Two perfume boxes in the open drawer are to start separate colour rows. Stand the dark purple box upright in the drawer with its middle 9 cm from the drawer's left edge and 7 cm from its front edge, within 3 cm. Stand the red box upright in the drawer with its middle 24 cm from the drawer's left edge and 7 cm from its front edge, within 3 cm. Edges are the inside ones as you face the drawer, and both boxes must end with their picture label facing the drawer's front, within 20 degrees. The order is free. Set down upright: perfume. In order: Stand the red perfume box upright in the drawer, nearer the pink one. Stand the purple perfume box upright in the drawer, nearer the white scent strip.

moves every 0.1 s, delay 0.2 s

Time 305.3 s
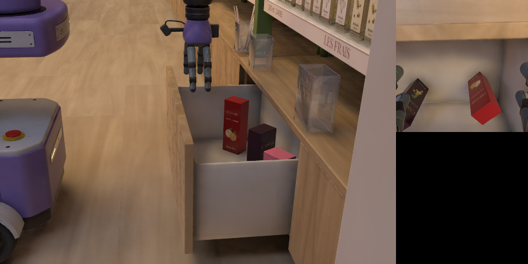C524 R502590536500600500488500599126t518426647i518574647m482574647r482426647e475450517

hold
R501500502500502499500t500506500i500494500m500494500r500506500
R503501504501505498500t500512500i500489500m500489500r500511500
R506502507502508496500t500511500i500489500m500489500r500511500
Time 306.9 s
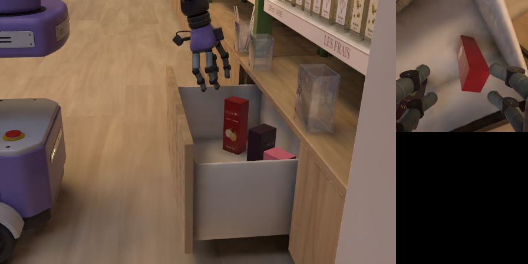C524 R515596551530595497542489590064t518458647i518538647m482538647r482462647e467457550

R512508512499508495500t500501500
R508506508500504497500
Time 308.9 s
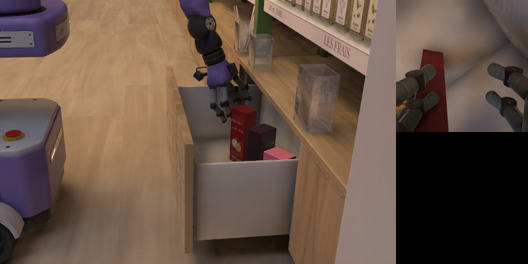C524 R529619552539592491555484582057t518463647i518537647m482537647r482463647e470486563

R489489496498515502500
R489490492496517500500
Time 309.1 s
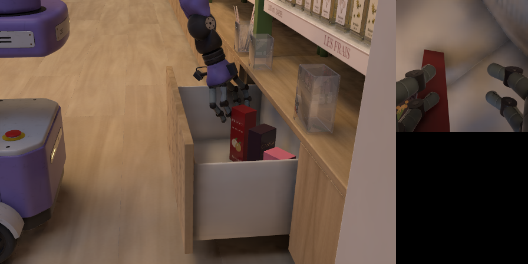C524 R528618552537592490558485580057t518463647i518537647m482537647r482463647e470485563

R495494486493515497500
R503500482490512495500
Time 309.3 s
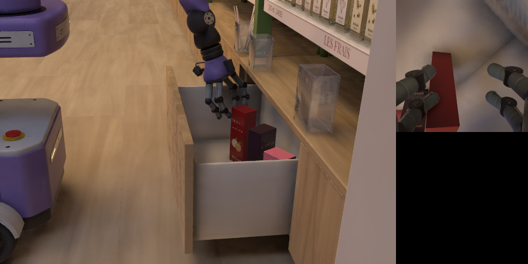C524 R526616551534593485567487573057t518463647i518537647m482537647r482463647e467483566

R512509477489506494500
R517516475489500495500
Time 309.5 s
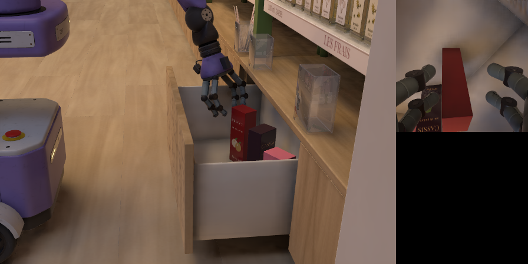C524 R524614548534591476575489565057t518463647i518537647m482537647r482463647e463485571

R516517478491498496500
R512513484493499497500
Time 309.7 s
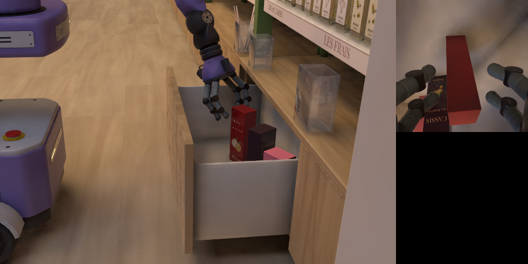C524 R527616542536587467578491562057t518463647i518537647m482537647r482463647e460492575

R506506491
hold
